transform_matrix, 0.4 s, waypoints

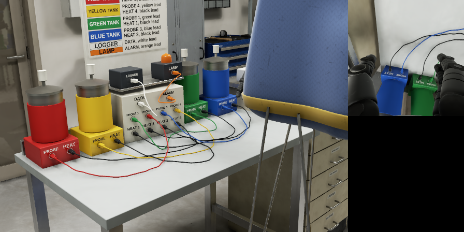R 606 -701 160, 21 -9 -97, 4 100 -8, 152, tips 0 -89 177, 15 90 178, -15 90 178. Base. Camera -269 896 575, 62 -73 -28, -77 -64 -3
matrix: -0.976 0.041 0.212 0.606 0.024 0.996 -0.085 -0.701 -0.214 -0.078 -0.974 0.160; gripper: 0.152; thumb: 0.000 -0.089 0.177; index: 0.015 0.090 0.178; middle: -0.015 0.090 0.178
base: 0.000 0.000 0.000

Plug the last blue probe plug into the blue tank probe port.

matrix: -0.978 0.041 0.203 0.535 0.025 0.996 -0.081 -0.688 -0.205 -0.074 -0.976 0.174; thumb: 0.000 -0.092 0.176; index: 0.015 0.091 0.178; middle: -0.015 0.091 0.179
